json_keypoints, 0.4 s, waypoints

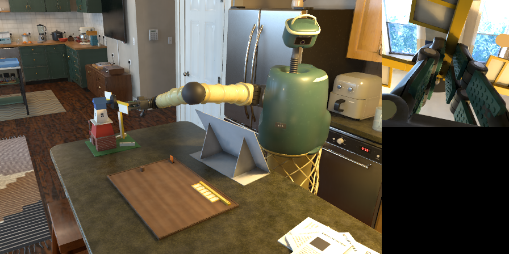R 527 -850 233, 86 -51 2, 50 85 18, 13. Base. Camera 1878 413 797, -80 -48 -36, -51 86 0
{"arm": {"points": [424.1, -789.6, 230.0, 519.3, -864.4, 229.6, 535.6, -836.6, 235.5]}, "base": [0.0, 0.0, 0.000]}

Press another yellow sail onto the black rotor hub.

{"arm": {"points": [431.6, -793.7, 229.9, 529.6, -863.6, 230.4, 539.7, -846.7, 234.1]}, "base": [-0.1, 0.0, -0.001]}
